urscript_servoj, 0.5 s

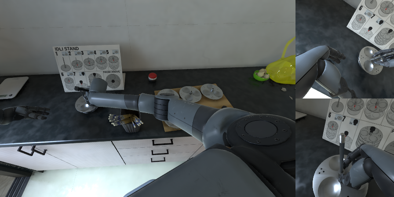R joints 53 11 -60 56 30 -42 84, 710 86 63, 1 52 -86, 98 -18 -10, 2, tips 16 34 123, 25 60 124, 6 45 63, -14 43 56. L joints 57 71 -81 66 -40 48 -160, 625 273 149, -22 -79 -57, -81 -18 56, 96, tips 17 13 122, 29 -106 123, 6 -107 125, -18 -107 121. Torso joints 755. Camera 119 -33 655, 57 -28 -77, -44 -90 0
servoj([0.9329, 0.1913, -1.0417, 0.9709, 0.5241, -0.7365, 1.4624]) # right
rq_move(250) # right
set_thumb([0.016, 0.034, 0.123]) # right
set_index([0.025, 0.060, 0.124]) # right
set_middle([0.006, 0.045, 0.063]) # right
set_ring([-0.014, 0.043, 0.056]) # right
servoj([0.9935, 1.2450, -1.4193, 1.1532, -0.6924, 0.8330, -2.7862]) # left
rq_move(0) # left
set_thumb([0.017, 0.013, 0.122]) # left
set_index([0.029, -0.106, 0.123]) # left
set_middle([0.006, -0.107, 0.125]) # left
set_ring([-0.018, -0.107, 0.121]) # left
set_torso([0.755])

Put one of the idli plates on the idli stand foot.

servoj([0.9384, 0.1791, -1.0769, 0.9236, 0.5329, -0.6932, 1.4764]) # right
rq_move(255) # right
set_thumb([0.020, 0.052, 0.118]) # right
set_index([0.023, 0.042, 0.117]) # right
servoj([0.9948, 1.2432, -1.4200, 1.1512, -0.6930, 0.8337, -2.7853]) # left
